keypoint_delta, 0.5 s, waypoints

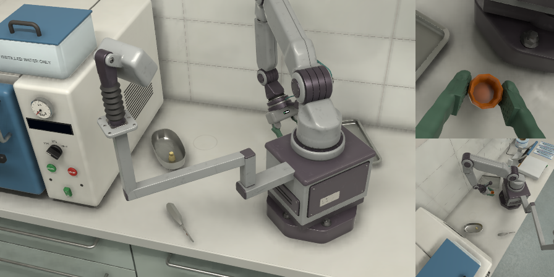R 197 982 1184, 34 77 -54, -89 7 -45, 32. Camera 1038, -3 62 78, 100 5 0

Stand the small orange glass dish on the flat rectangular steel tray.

R544499493539494565585493539
